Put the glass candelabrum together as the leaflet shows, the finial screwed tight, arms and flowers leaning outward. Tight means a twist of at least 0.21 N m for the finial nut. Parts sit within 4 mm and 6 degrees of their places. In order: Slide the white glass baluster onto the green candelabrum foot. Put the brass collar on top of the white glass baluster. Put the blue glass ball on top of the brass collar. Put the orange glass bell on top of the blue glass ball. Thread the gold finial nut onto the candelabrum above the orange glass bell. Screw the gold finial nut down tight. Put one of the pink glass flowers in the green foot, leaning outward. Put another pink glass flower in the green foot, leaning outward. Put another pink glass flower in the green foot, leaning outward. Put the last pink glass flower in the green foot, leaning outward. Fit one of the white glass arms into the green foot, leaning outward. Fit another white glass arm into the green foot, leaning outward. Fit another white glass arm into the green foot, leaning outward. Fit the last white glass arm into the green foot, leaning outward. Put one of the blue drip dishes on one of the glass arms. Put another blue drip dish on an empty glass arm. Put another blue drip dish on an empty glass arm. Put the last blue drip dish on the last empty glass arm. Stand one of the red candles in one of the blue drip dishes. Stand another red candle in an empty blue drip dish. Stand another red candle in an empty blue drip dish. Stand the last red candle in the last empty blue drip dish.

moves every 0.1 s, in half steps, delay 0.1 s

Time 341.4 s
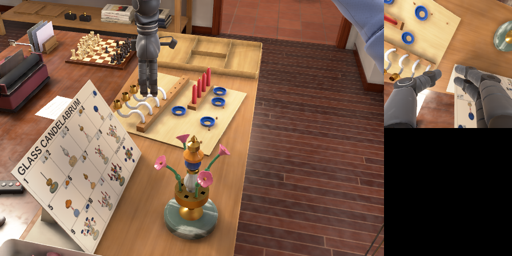C537 R473658516502600495493495400028t500474677i515525678m485525678e576545552

R465508537504570500500
R466510535504572500500
R465514537503572499500
R463514538503570499500
R462512535503570499500e463510476
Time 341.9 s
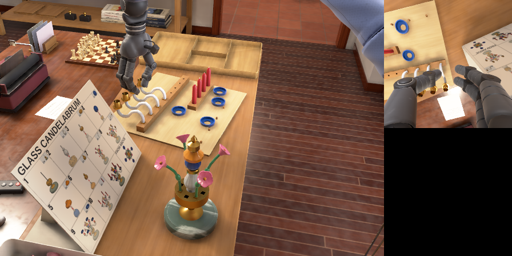C537 R463662527501600497431498428028t500474677i515525678m485525678e569549550

R461512533502570501500e462506472
R461510533504570502500
R462514535502570501500
R463518533502568501500
R466522531502562501500
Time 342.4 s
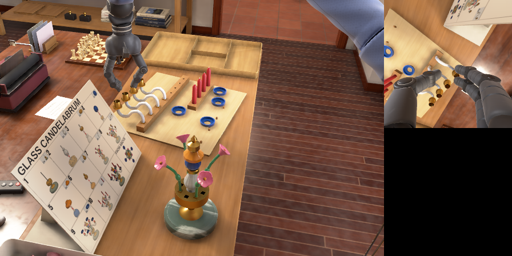C537 R451667537501600498401500488028t500474677i515525678m485525678e560554545

R471522524502552501500
R478522519502542501500
R484522515503534503500
R491520509501520503500
R497518505501510503500
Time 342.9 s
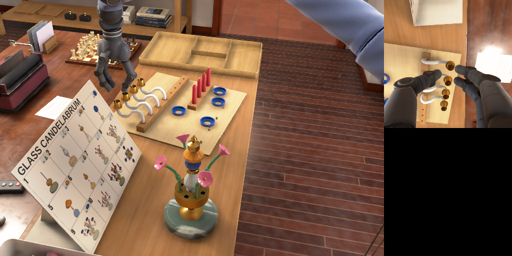C537 R443674544500600500406500535028t500474677i515525678m485525678e552562542

R500508500
hold
hold
hold
hold
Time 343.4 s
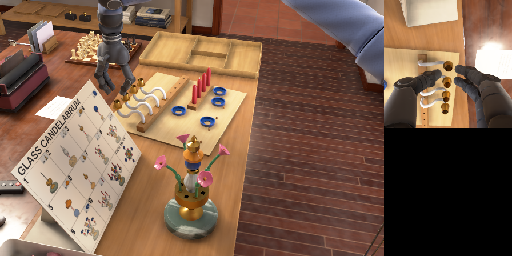C537 R442677545499600500408499539028t500474677i515525678m485525678e552564543

R503516499
R503534499
R503540499
R503536499500500500500
R504530500
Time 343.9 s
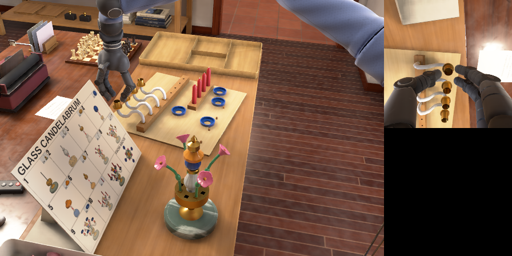C537 R442685545500600500408500539028t500474677i515525678m485525678e551567543

R504520500
hold
R503498497
hold
R503496499
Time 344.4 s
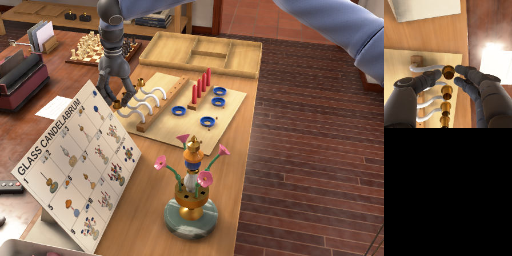C537 R442690545500600500408500539028t500474677i515525678m485525678e550569543

Rt500504500i500496500m500496500
Rt500505500
Rt500505500i500496500m500496500
Rt500505500i500496500m500496500
Rt500501500i500496500m500496500
Rt500499500i500496500m500496500
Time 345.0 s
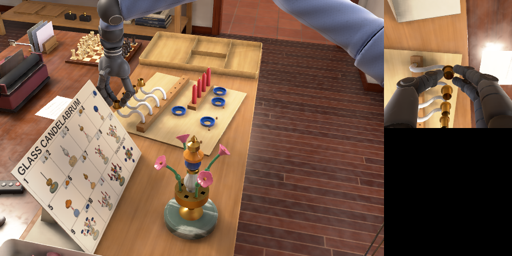C537 R442690545500600500408499539019t500479677i515520678m485520678e550570543

Ri500496500m500496500
Ri500495500m500496500
Ri500501500m500495500
Rt500503499i500498499m500499499
Rt500509497i500495498m500496498
Rt500511496i500492497m500494497
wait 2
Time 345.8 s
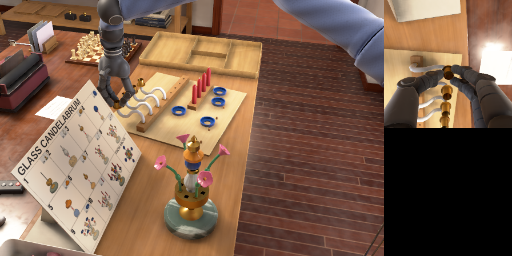C537 R442690545500600500408499539013t500480676i515516678m485515677e550570544

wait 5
R503494499
hold
hold
R503482499
R503468499
R503462499t500509497i500492498m500494498
R505462498500498500500i500493498
R510458492500488500500
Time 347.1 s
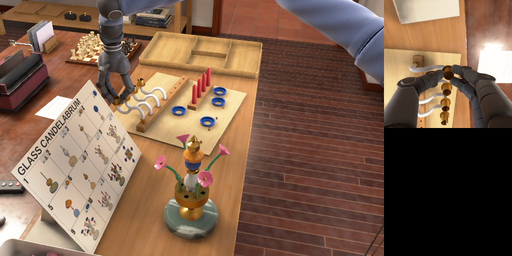C537 R442685545499600500408499539013t500480676i515516678m485515677e551567543

R517452482500476500500i500492497
R533444462501464498500t500511496i500491496m500493497
R550442444501454498500t500512495i500490496m500492497
R561444429500446500500t500513495m500491497
R567448421499442497500e533456504
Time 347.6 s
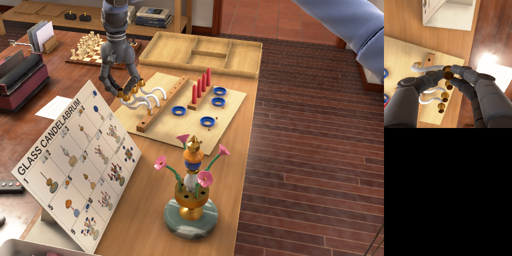C537 R448672537499600500401499513012t500480676i515515677m485514677e558559546

R571450414499442497500m500492497e531432486
R576450407501440498500e534428483
R581452405499440497500e534444489
R581456405499440497500
R579456404499440497500
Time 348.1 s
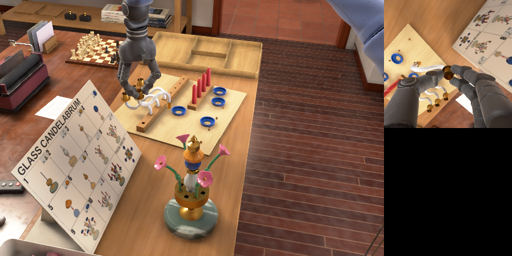C537 R468659513499600501410499457012t500480676i515515677m485514677e571542547

R579456404500440496500
R578454402499440497500
R578454402497440497500
R579456404497440497500
R579456404499440497500
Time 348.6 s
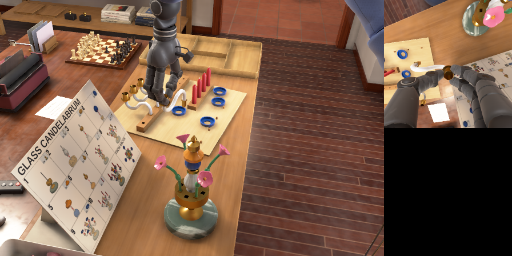C537 R489647487499600500448500415012t500480676i515515677m485514677e581530544

R580456403499440497500e514470480
R578454402499440497500e510476483
R578456402497440497500e510472478
R578456402497440497500
R580454403497440497500
